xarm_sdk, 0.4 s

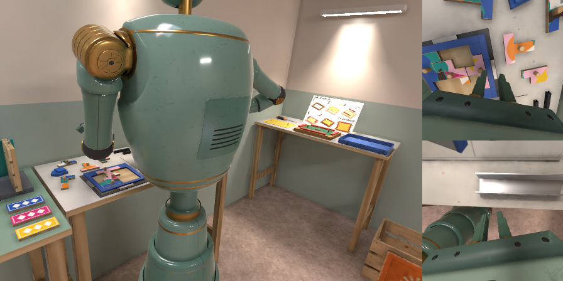R 215 -296 71, 25 7 -97, 26 -97 0, 20. L 441 96 71, 5 3 -100, 92 -40 3, 26. Base. Camera -574 494 516, 65 -69 -32, -71 -70 8
right.set_servo_cartesian([215.0, -295.7, 71.2, -179.9, -15.1, 14.9])
right.set_gripper_position(152)
left.set_servo_cartesian([441.0, 96.1, 71.4, 178.4, -2.8, 66.4])
left.set_gripper_position(198)
base.move(0.0, 0.0, 0.0)

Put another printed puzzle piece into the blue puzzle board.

right.set_servo_cartesian([214.9, -295.8, 71.1, -179.9, -15.1, 14.9])
left.set_servo_cartesian([463.3, 89.1, 72.0, 177.4, -4.8, 50.0])
